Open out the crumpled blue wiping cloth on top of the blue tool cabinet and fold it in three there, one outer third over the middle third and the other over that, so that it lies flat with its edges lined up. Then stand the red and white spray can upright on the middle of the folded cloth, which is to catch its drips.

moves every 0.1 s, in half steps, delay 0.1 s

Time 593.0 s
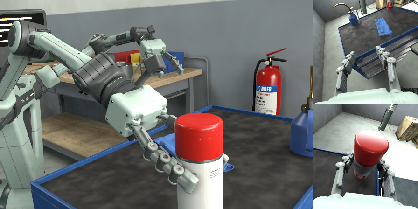C515 R509549351565547440432500426064e417508455 L507546519540549423411499454065e432531633

R497470540500496500500
R497472542502496499500
R497474540500496500500
R499476541500494500500
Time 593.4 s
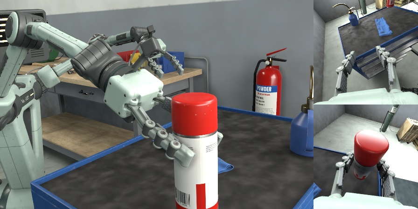C515 R508544360567546442435500424064e413502461 L507546519540549423411499454065e432531633

R499484554500494500500
R503494567500494500500
R505498573500494500500
R505500573501492502500
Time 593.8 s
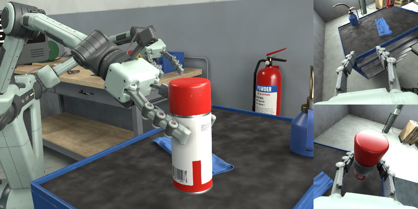C515 R509541373570546445438500421064e409496469 L507546519540549423411499454065e432531633

R504500571501492502500
R504498571500492500500
R505498573500492500500
R507498571501492502500
